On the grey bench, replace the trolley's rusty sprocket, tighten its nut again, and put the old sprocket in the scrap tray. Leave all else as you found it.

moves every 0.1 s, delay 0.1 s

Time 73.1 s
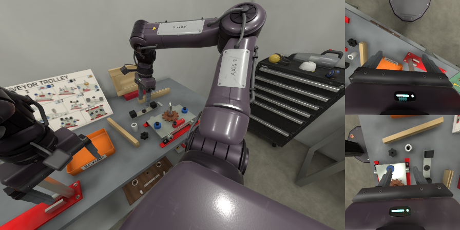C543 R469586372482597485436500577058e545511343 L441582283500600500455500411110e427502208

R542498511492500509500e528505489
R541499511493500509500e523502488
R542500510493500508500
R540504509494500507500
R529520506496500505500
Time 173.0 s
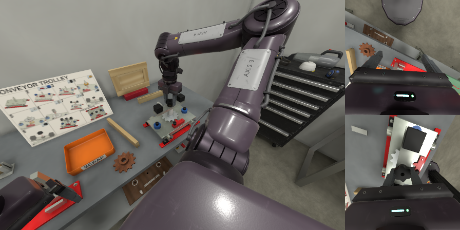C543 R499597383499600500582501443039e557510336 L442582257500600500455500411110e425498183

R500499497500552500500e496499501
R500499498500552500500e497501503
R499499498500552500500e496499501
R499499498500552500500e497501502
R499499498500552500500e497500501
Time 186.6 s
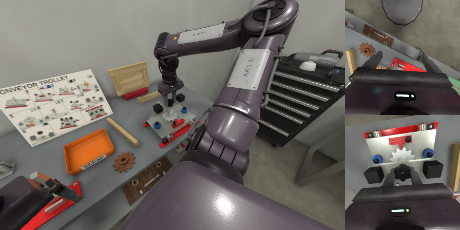C543 R499597382500600501420501440040e556510337 L442582257500600500455500411110e425498183

R500500498500513501500
R500500498500514500500
R499499499500513500500e499501502
R499499498500510500500
hold
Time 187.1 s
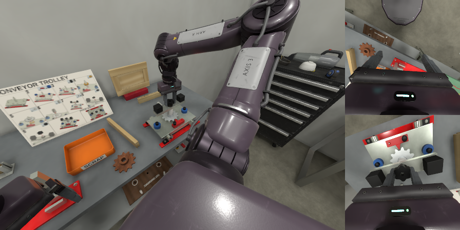C543 R499597382501600501412501452040e556508336 L442582257500600500455500411110e425498183

hold
R500499498500506500520
hold
hold
hold
R500499499
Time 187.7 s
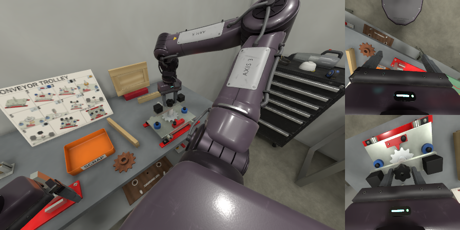C543 R499597382501600500411501455058e556508336 L442582257500600500455500411110e425498183

hold
hold
hold
hold
hold
R501495498
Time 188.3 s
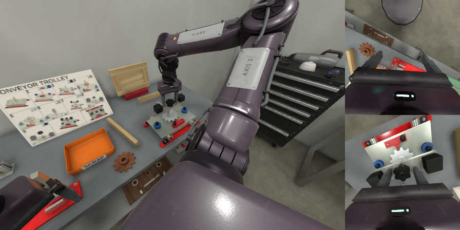C543 R499597382501600500410501457060e556509336 L442582257500600500455500411110e425498183

R501490499
R501483499
R500477498500499501500
R497473494501497501500
R493473489501494500500
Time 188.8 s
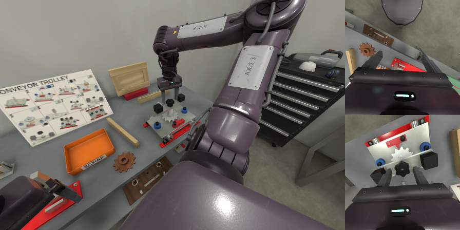C543 R499590382500600500410500457060e556506334 L442582257500600500455500411110e425498183

R486483482502489501500
R479495476503485502500e501497495
R477500474504484502500e502499497
R477500473503483503500e502500499
R477501472502483503500
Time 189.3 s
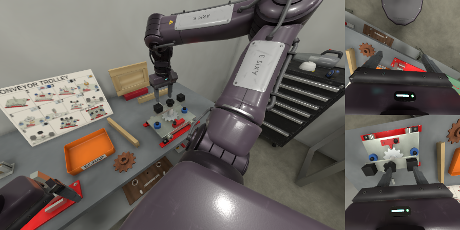C543 R492583374498600504420501440060e557503330 L442582257500600500455500411110e425498183

R477502472503483503500
R477502472503483504500
R476502471502483504500
R477502472502483504500
R477503473502483504500
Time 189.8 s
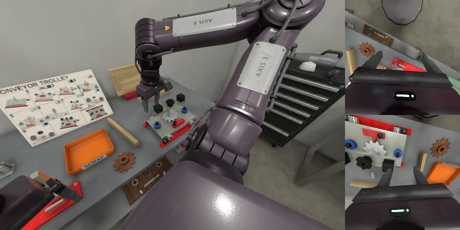C543 R477585357489599508446501416060e557504331 L442582257500600500455500411110e425498183

R478509473501483504500
R478517472501483504500e490503509
R479520472501483504500e487502510
R479521472501484504500e485503511
R479521472500484505500e483504512
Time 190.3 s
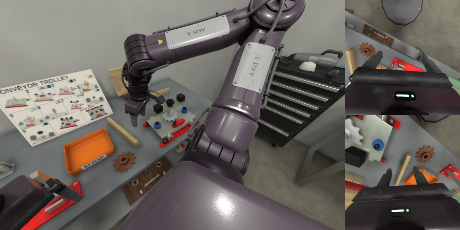C543 R465592343480598505477501403060e553505335 L442582257500600500455500411110e425498183

R479521472500483505500
R480522473500483505500
R480523474500483504500
R479523473500483504500
R480523473499484505500
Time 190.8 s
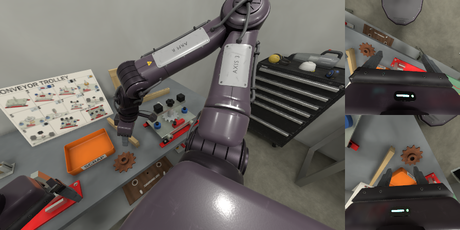C543 R453605328471596498509500400060e541507341 L442582257500600500455500411110e425498183

R484528477499487504500
R489533484500490503500e469513513
R495533491e477520515
R499530497500499501500e483519513
R502524500e486512508
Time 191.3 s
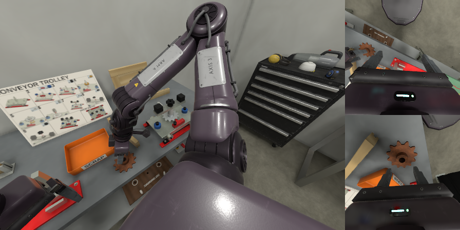C543 R446620318467594490530500405060e525512348 L442582257500600500455500411110e426498184

R502517499
R502511499500500500500
R501505499
hold
hold
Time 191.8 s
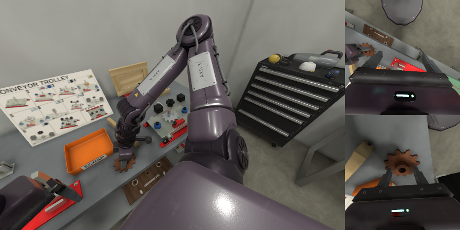C543 R446631317467594490531500405060e520517350 L442582257500600500455500411110e426498183

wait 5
R500500500
hold
hold
hold
R501500499
R501501498
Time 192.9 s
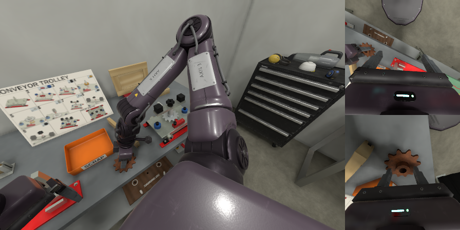C543 R446631318467594490531500405060e520517350 L442582257500600500455500411110e426498183

R501502498
R501502498
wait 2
R501499499500500500460
R500499499500500500460
R500499499500500500460
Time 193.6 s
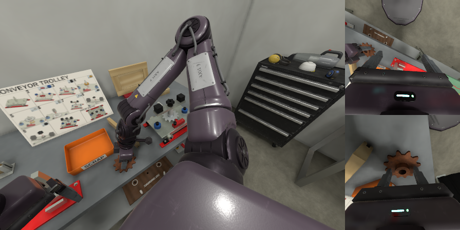C543 R446632317467594490530500405060e520517350 L442582257500600500455500411110e426498183

hold
R501499499500500500460
R501500499500500500490
R501500499500500500490
R501500499500500500490
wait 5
R501497499
R500493499
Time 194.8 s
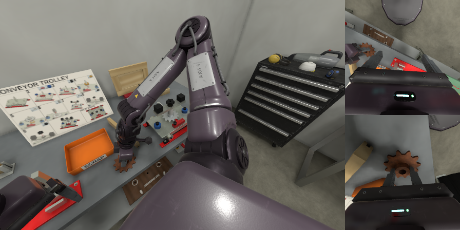C543 R446632318467594490531500405039e520517350 L442582257500600500455500411110e426498184

R499488499
R500483498
R500477498
R498473499
R495471500
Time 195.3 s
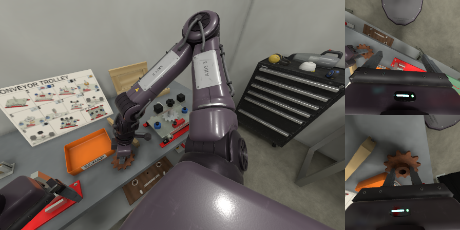C543 R446624317467594489530500405039e524515349 L442582257500600500455500411110e426498183

R489472502
R477481506
R467492510e474503501
R462498512e470510504
R461499513e470513504
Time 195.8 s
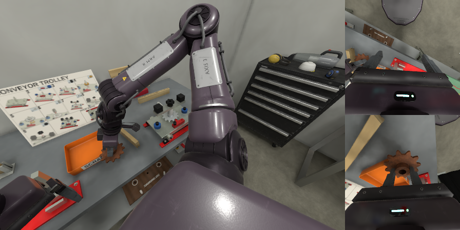C543 R434615321468594489531500405039e521512347 L442582257500600500455500411110e426498184

R462498512e470515504
R463497510e470512501
R464497510
R464498510
R465502510
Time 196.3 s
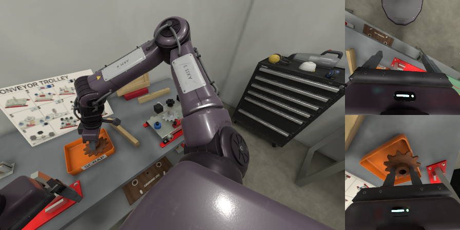C543 R414615327468594489531500405039e505518347 L442582257500600500455500411110e426498183

R470508509e472516496
R482517505e480522502
R495524502e487521504
R501523500e492517504
R502518499e493515503
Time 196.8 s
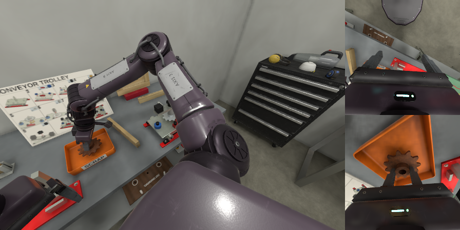C543 R401624331467594489531500405039e493525346 L442582257500600500455500411110e426498183

R502513499e494510501
R501509499
R501505499
R501501499
hold
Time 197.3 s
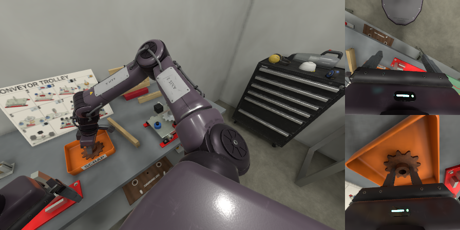C543 R401631331467594489531500405039e491530347 L442582257500600500455500411110e426498183

hold
hold
hold
hold
R501501499500500500523
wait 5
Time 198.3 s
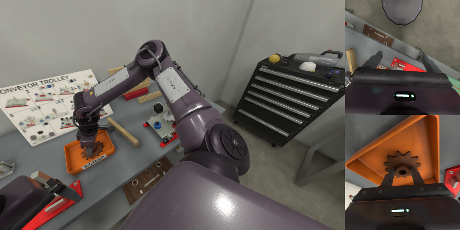C543 R401631332467594489531500405055e491530347 L442582257500600500455500411110e426498183

hold
R501499499
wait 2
R500496499
R500491499
R500485498
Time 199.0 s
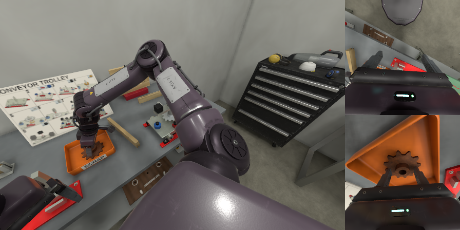C543 R401630331467594489531500405062e491530347 L442582257500600500455500411110e426498183

R501480498
R502475499
R504471499500500500506
R510468501
R518469503501500500515
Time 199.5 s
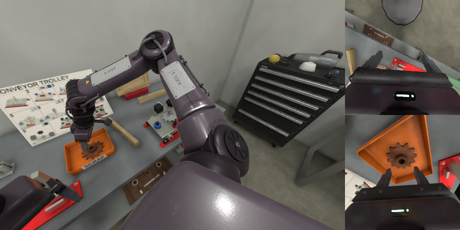C543 R402618332467594489531500405062e495524346 L442582257500600500455500411110e426498183

R526473503
R531478503500500500523
R533480504
R533480503500500499509
R534480502
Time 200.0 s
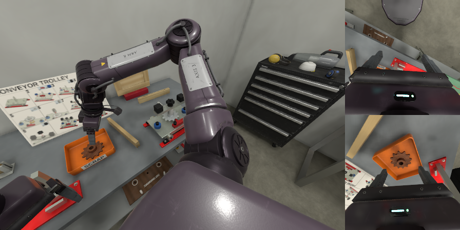C543 R418604334466594490530501405094e512518350 L442582257500600500455500411110e426498183

R534480502500500499508e534504506
R531481502
R527484502500500500504
R522487501
R516490500
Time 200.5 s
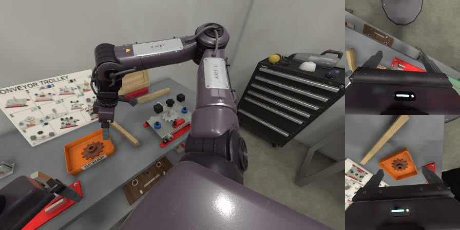C543 R434594336466594490530501405109e530521352 L442582257500600500455500411110e425498183

R510494499
R506496499
hold
hold
hold
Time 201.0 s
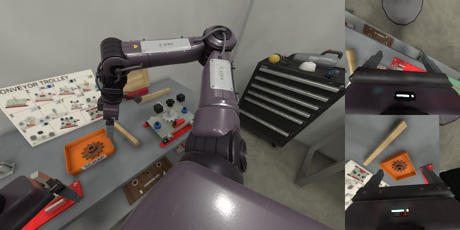C543 R438592336467594490530500405109e536522352 L442582257500600500455500411110e425498183

hold
hold
hold
hold
hold
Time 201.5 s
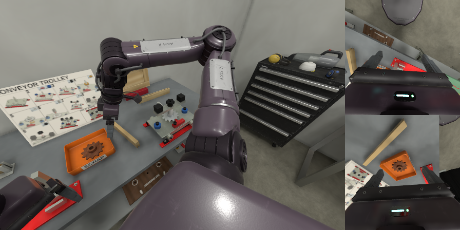C543 R438592336467594490530500405109e535522352 L442582257500600500455500411110e426498183

hold
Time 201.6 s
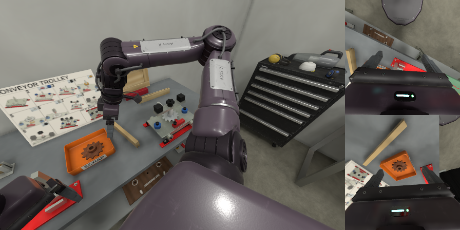C543 R438592336467594490530500405109e535522352 L442582257500600500455500411110e426498183

R501499498
done
